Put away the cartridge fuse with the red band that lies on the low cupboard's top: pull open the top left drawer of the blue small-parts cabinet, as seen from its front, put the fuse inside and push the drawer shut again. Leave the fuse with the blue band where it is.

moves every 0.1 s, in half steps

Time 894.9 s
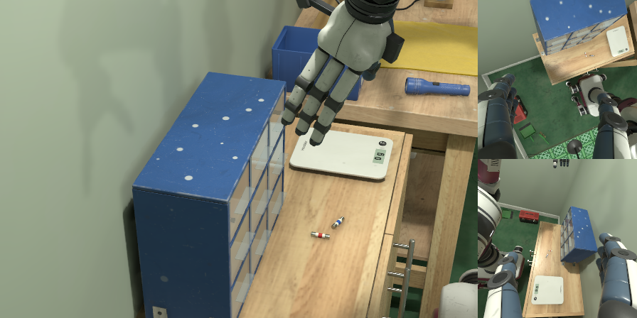C534 R575619618465557425407468519126t500425645i523574647m500574647r477574647e655631690 L531630475484595526565490575126t500576645i523426647m500426647r477426647e600593509

hold
R500498500 L500502500
R502492500e511486495
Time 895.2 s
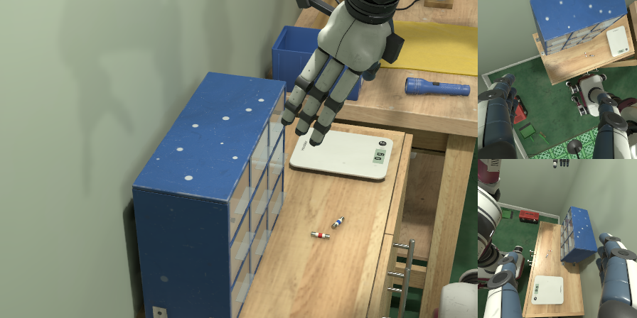C534 R575619618465557425407468519126t500425645i523574647m500574647r477574647e655631690 L531630475484595526565490575126t500576645i523426647m500426647r477426647e600593509

R504486498e517472492 Le502490500
R504480498e519466490 L500500500e502484500
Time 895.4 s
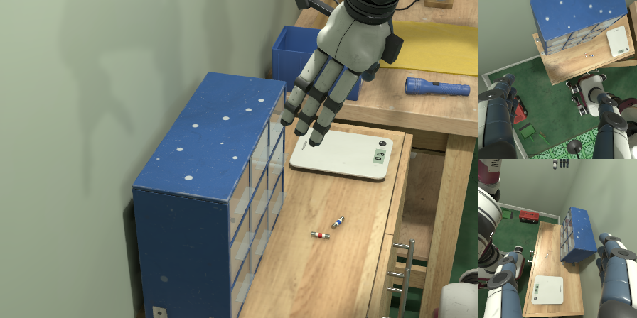C534 R575618618465557425407468519126t500425645i523574647m500574647r477574647e657628689 L531630475484595526565490575126t500576645i523426647m500426647r477426647e600592509

R502476498e517460488 Le504480500
R500472500500500502500e517456488 L498504502e504476500
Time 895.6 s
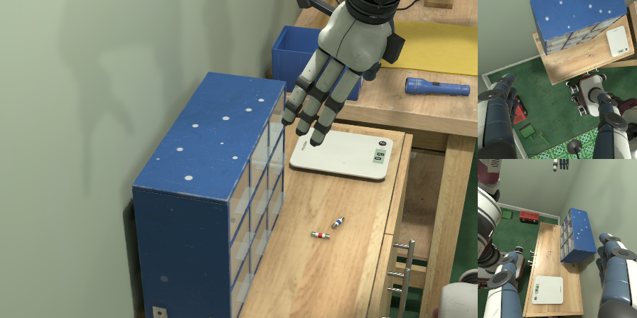C534 R576615618465557425407468519126t500425645i523574647m500574647r477574647e659624687 L531630475484595527565490575126t500576645i523426647m500426647r477426647e601590509

R500468500e517452488 Le504472500
R502464500e518448486 Le504468500
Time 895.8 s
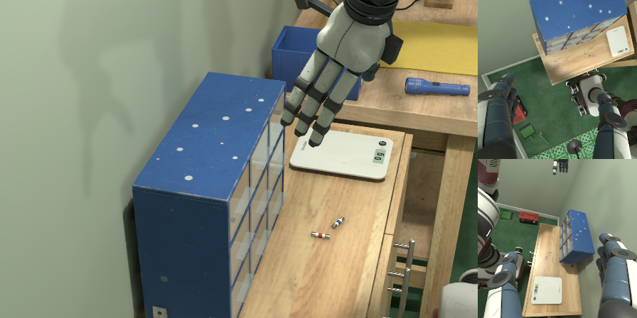C534 R576612618465556425407467519126t500425645i523574647m500574647r477574647e660619686 L531631475484595527565490575126t500576645i523426647m500426647r477426647e601587509

R500462500e516444486 Le504466500
R498462500e514442485 Le504464500
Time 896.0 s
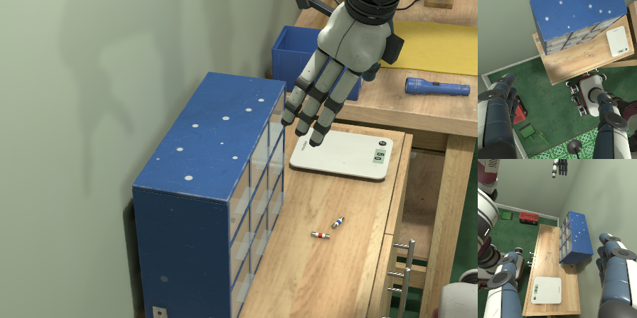C534 R576607618465556425407467519126t500425645i523574647m500574647r477574647e662613684 L531630475484595527565490575126t500576645i523426647m500426647r477426647e602583509

R498460500e512442485 Le502464502
R498458500e510442485 L500500500e502464502
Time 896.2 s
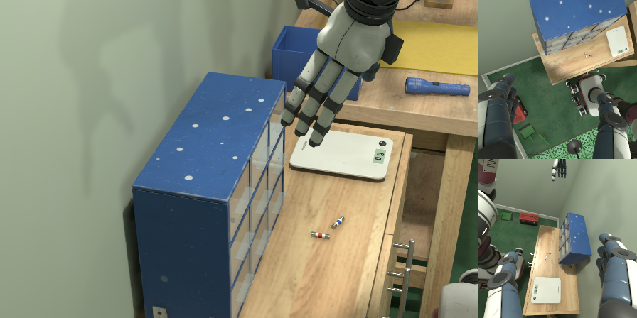C534 R576604618465556425407467519126t500425645i523574647m500574647r477574647e664607683 L531631475484595527565490575126t500576645i523426647m500426647r477426647e602579509

R498458502e510444487 Le500464502
R498460502500500498500e507444489 Le500462502
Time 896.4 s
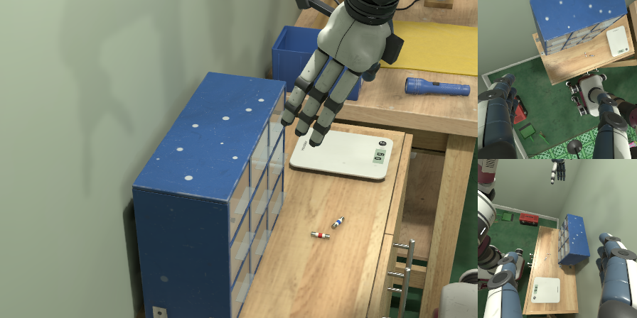C534 R576599618465556425407467519126t500425645i523574647m500574647r477574647e665601681 L531631475484595527565490575126t500576645i523426647m500426647r477426647e602575509

R498462500e507444489 L500500500e498462502
R498462500e509446491 Le498462502
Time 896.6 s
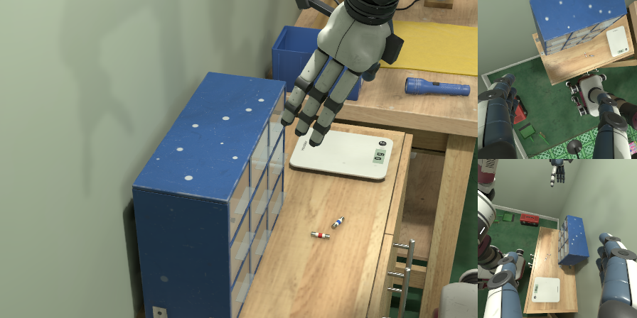C534 R576594618465557425407468519126t500425645i523574647m500574647r477574647e665595680 L531631475484595527565490575126t500576645i523426647m500426647r477426647e602571510

R498464500e509450493 Le496464504
R498470502e509456495 L500498500e496468504
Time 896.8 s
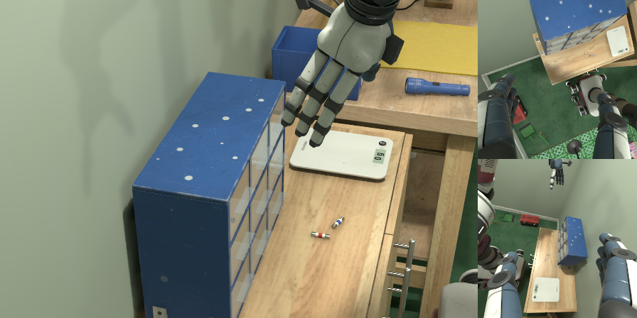C534 R576590618465557425407468519126t500425645i523574647m500574647r477574647e666589679 L531631475484595527565490575126t500576645i523426647m500426647r477426647e601567510

R498474502e507462495 L500498500e496474502
R500476500e507468493 Le496480502
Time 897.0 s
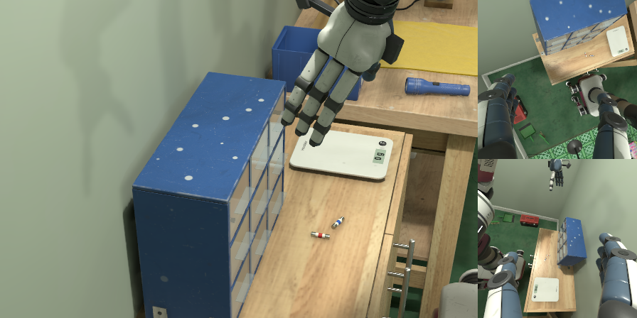C534 R575588618465557425407468519126t500425645i523574647m500574647r477574647e667585679 L531630475484595527565490575126t500576645i523426647m500426647r477426647e601564510

R500482498e507472493 Le498484502
R500488500e507478493 L500498500
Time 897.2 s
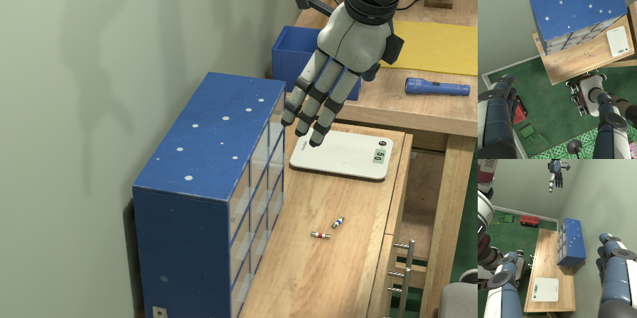C534 R575585618465557425407468519126t500425645i523574647m500574647r477574647e667582678 L531631475484595527565490575126t500576645i523426647m500426647r477426647e600562510

Re505486492
hold
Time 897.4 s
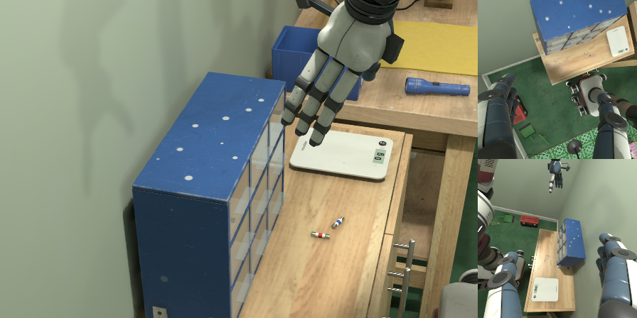C534 R575584618465557425407468519126t500425645i523574647m500574647r477574647e668580677 L531630475484595526565490575126t500576645i523426647m500426647r477426647e600562510

R500498500
hold
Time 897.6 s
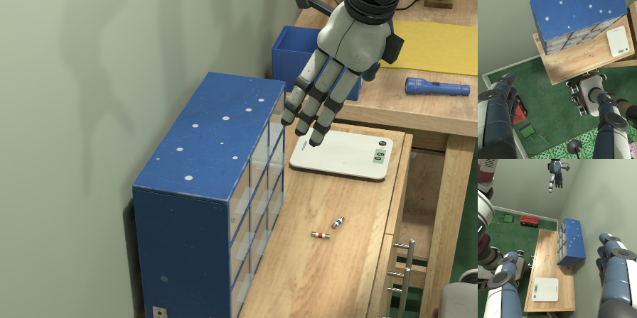C534 R575584618465557425407468519126t500425645i523574647m500574647r477574647e668580677 L531630475484595526565490575126t500576645i523426647m500426647r477426647e600562510

hold
L500502500t500499500i500501500m500501500r500501500
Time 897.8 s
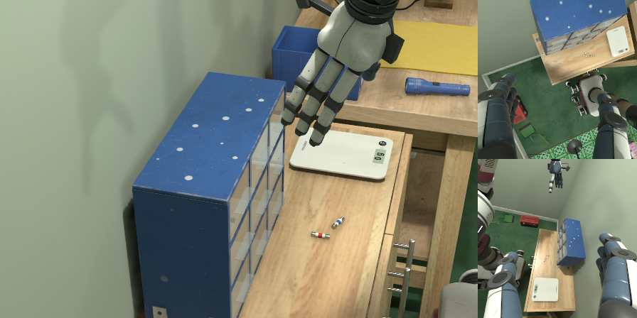C534 R575584618465557425407468519126t500425645i523574647m500574647r477574647e668580677 L531630475484595526565490575126t500576645i523426647m500426647r477426647e600562510

L498516498498502502500t500491500i500509500m500509500r500509500
L498534496494506501500t500488500i500512500m500512500r500512500
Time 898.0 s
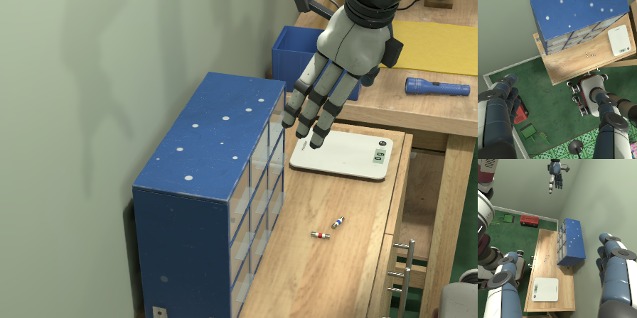C534 R575584618465557425407468519126t500425645i523574647m500574647r477574647e668580677 L531633475484595525566491575121t500571645i523432647m500432647r477432647e600562510

L497558494490510503500t500489500i500511500m500511500r500511500
L497578492485514504500t500491500i500511500m500511500r500511500
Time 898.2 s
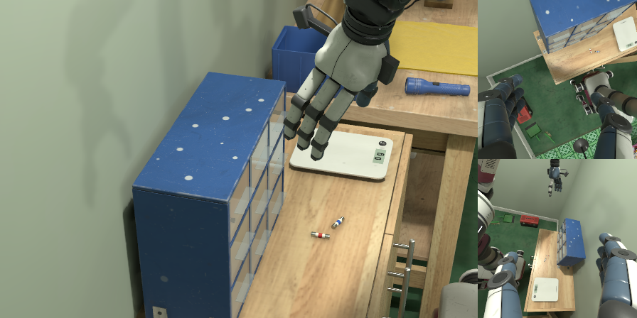C534 R575584618465557425407468519126t500425645i523574647m500574647r477574647e668580677 L530638474484596523568494573109t500565645i523438647m500438647r477438647e599563511

L501592490483518506500t500493500i500511500m500511500r500511500e479514512
L505600492483520508500t500494500i500511500m500511500r500511500e479514512
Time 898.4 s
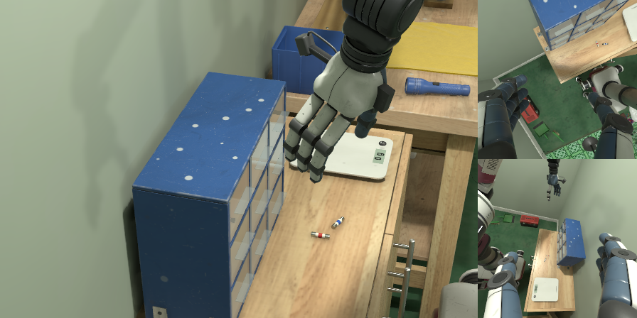C534 R575584618465557425407468519126t500425645i523574647m500574647r477574647e668580677 L530650473483597517574501567096t500560646i523446647m500446647r477446647e597564512

L511606495483524510500t500494500i500511500m500511500r500511500
L514606500483526512500t500493499i500511500m500511500r500511500
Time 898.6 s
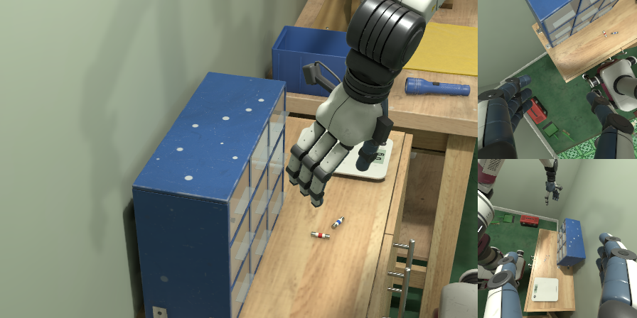C534 R575584618465557425407468519126t500425645i523574647m500574647r477574647e668580677 L532662472481597513580508559086t500557646i523452647m500452647r477452647e594566511

L518602504484528514500t500492499i500511500m500511500r500511500
L519598508486530517500t500491500i500511500m500511500r500511500e493496455
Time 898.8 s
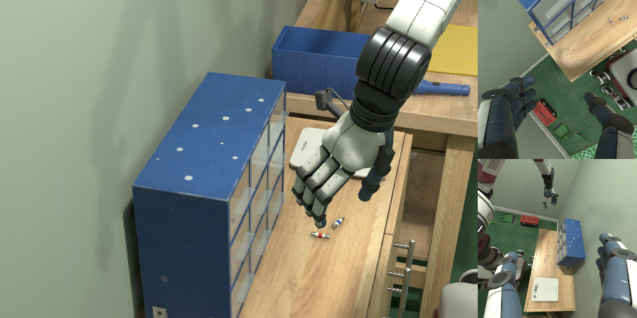C534 R575584618465557425407468519126t500425645i523574647m500574647r477574647e668580677 L533673473476597510585516550075t500552645i523459647m500459647r477459647e593566509

L519592514488530521500t500490500i500512500m500512500r500512500e496494425
L518584518490528521500t500490500i500512500m500512500r500512500
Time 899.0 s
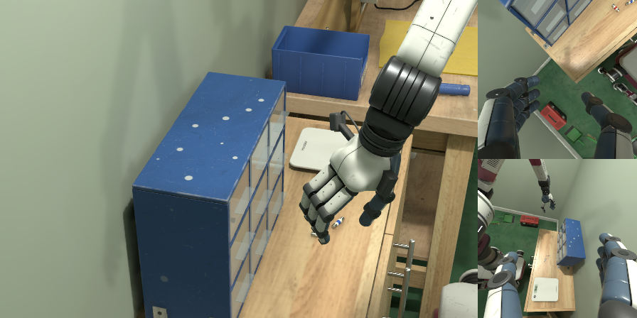C534 R575584618465557425407468519126t500425645i523574647m500574647r477574647e668580677 L535681474472596509588522542067t500549645i523464647m500464647r477464647e593565501

L514568520494524519500t500490500i500512500m500512500r500512500
R500500498 L510554519496522518500t500491500i500513500m500513500r500513500
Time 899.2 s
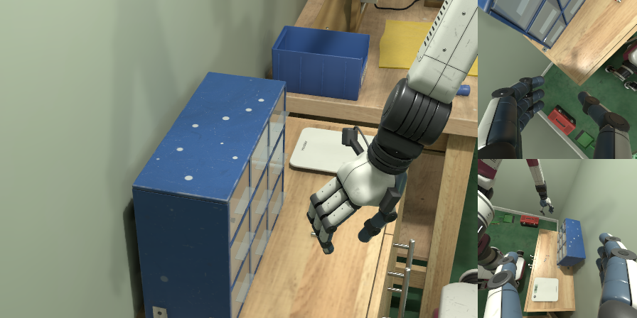C534 R575584618465557425407468519126t500425645i523574647m500574647r477574647e668580677 L536688477466594510590529533054t500543645i523471647m500471647r477471647e593565486

L510548519496520516500t500488500i500506500m500506500r500506500
L507548523496520518500t500488500i500506500m500506500r500506500
